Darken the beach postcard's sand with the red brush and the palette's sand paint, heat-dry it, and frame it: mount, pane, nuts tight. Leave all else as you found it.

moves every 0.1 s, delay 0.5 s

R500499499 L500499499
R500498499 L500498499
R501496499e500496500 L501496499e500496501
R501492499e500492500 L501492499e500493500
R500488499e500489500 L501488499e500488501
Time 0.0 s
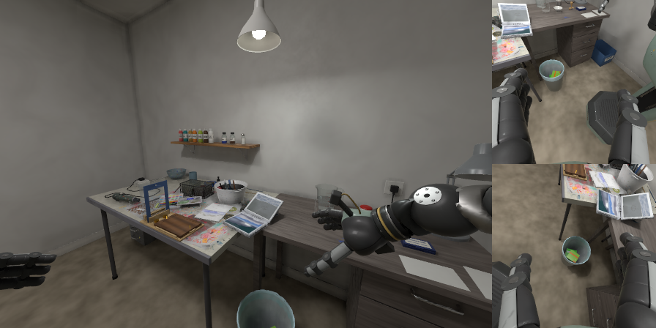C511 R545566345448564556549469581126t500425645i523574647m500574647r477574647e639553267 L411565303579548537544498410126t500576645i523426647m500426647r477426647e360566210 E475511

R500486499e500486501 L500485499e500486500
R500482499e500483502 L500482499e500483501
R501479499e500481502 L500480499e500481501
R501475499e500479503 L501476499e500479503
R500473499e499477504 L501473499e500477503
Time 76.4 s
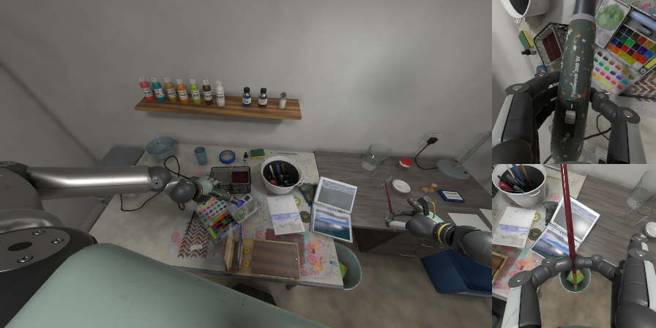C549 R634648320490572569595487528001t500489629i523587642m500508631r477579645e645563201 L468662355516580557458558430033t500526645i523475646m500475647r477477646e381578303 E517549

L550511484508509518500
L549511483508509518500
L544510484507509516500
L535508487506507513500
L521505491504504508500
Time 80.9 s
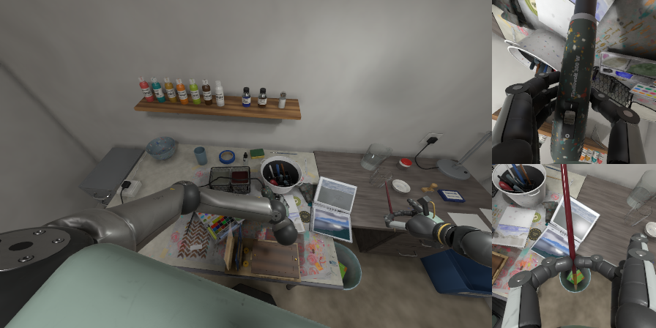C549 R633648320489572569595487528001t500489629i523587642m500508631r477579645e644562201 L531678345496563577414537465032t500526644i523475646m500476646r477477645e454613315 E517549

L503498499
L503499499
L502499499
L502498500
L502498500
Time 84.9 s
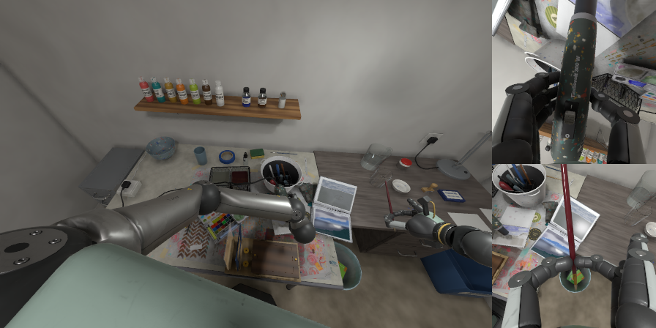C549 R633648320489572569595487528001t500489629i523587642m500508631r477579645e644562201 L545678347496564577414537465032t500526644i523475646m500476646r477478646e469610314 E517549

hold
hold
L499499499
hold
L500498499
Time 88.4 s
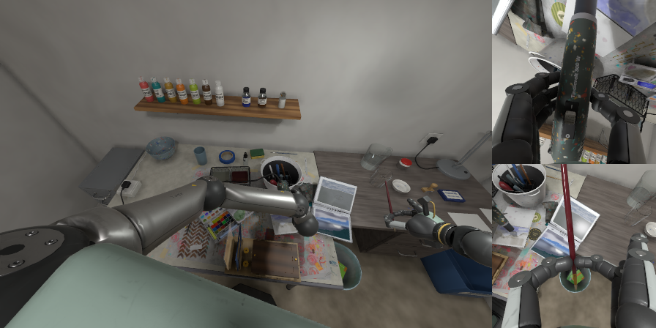C549 R633648320489572569595487528001t500489629i523587642m500508631r477579645e644562201 L548678353496564577414538465032t500526644i523475646m500476646r477478646e473607315 E517549

hold
L497498501
hold
L497499500
L496499500
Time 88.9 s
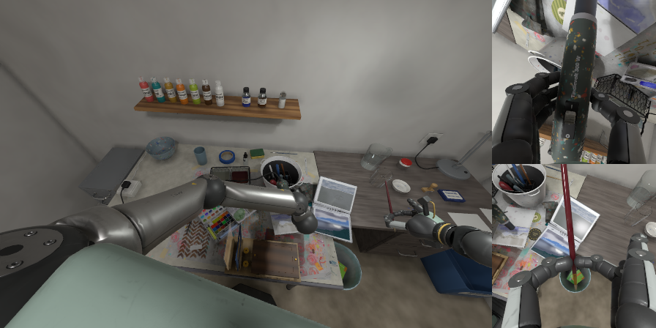C549 R633648320489572569595487528001t500489629i523587642m500508631r477579645e644562201 L548678354496563577414538465032t500526644i523475646m500476646r477478646e473606316 E517549

L495498500
L495498499
L495499499
L496499499
L496498498
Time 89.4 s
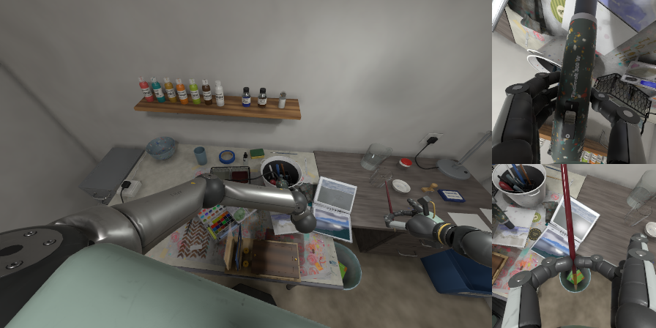C549 R633648320489572569595487528001t500489629i523587642m500508631r477579645e644562201 L547678355496563577414538465032t500526644i523475646m500476646r477478646e472606317 E517549

L496498498
L495499499
L495499499
L495498499
L495498499
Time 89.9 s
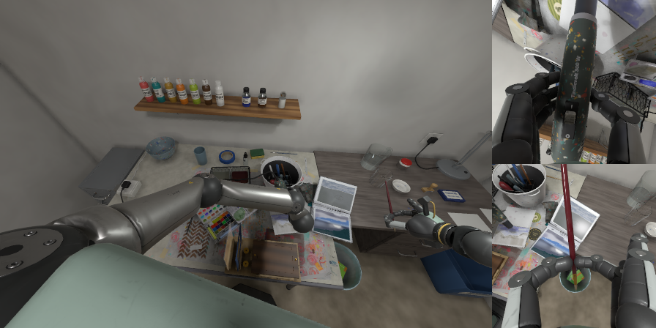C549 R633648320489572569595487528001t500489629i523587642m500508631r477579645e644562201 L545678355496564577414538465032t500526644i523475646m500476646r477478646e470606317 E517549

L495498499
L496498498
L496498499
L495499499
L495499499
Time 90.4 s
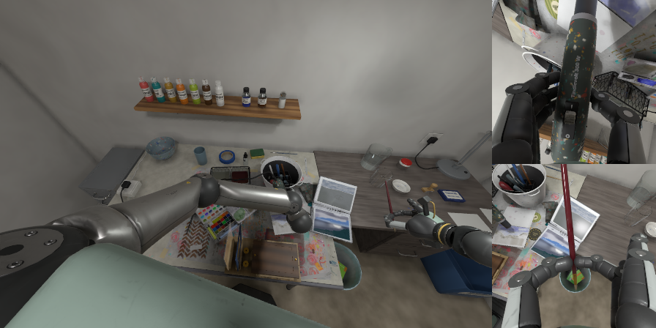C549 R633648320489572569595487528001t500489629i523587642m500508631r477579645e644562201 L543678355496564577414537465032t500526644i523475646m500476646r477478646e468607317 E517549

L496499499
L496498499
L495498498
L495498498
L496499499
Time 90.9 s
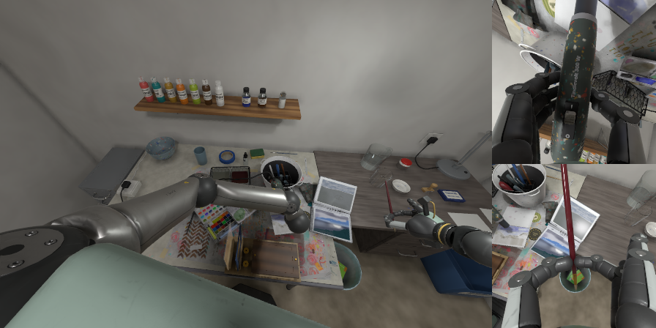C549 R633648320489572569595487528001t500489629i523587642m500508631r477579645e644562201 L541678355496563577414537465032t500526644i523475646m500476646r477478646e466607318 E517549

L496499499
L495498499
L495498499
L495498499
L495499499
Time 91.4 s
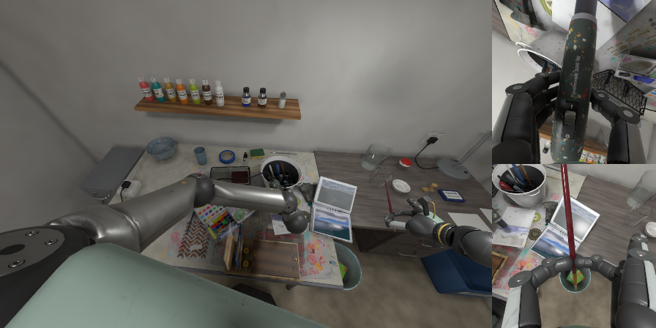C549 R633648320489572569595487528001t500489629i523587642m500508631r477579645e644562201 L540678354496564577414537465032t500526644i523475646m500476646r477478646e465607318 E517549

L495499498
L496498498
L496498499
L495499499
L495499499
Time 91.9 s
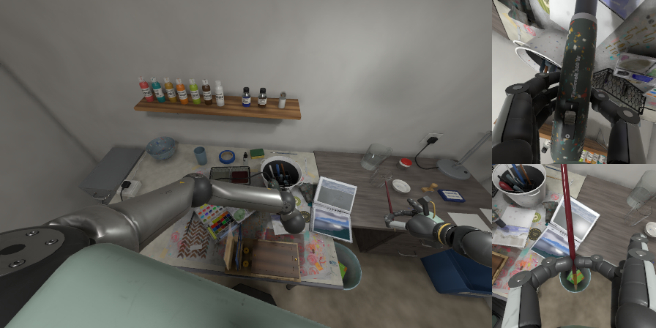C549 R633648320489572569595487528001t500489629i523587642m500508631r477579645e644562201 L538678354496563577414537465032t500526644i523475646m500476646r477478646e463608318 E517549

L495499499t500482495m500513496r500504499
L496498499
L497498498
hold
L499499499
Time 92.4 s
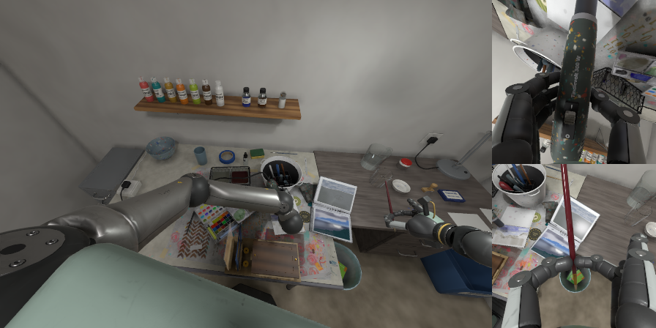C549 R633648320489572569595487528001t500489629i523587642m500508631r477579645e644562201 L536678354496563577414538465032t500526644i523475646m500476646r477478646e461608318 E517549

Lt500483495i500512497m500512496r500502499
Lt500484495
L497498499t500485495m500511496
L496498498i500511497
L495499498
